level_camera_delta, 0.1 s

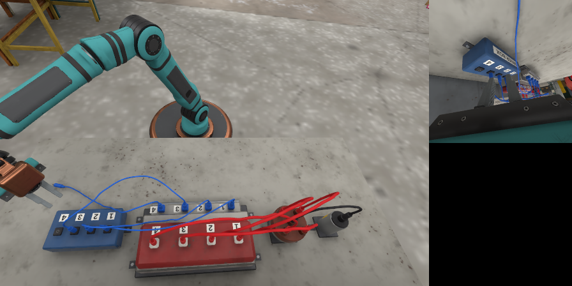R -422 600 211, 65 70 -31, 42 1 91, 24. Base. Camera 720, 6 81 59, 100 -8 0

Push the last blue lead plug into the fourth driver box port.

R493483536516490537500 B500500500
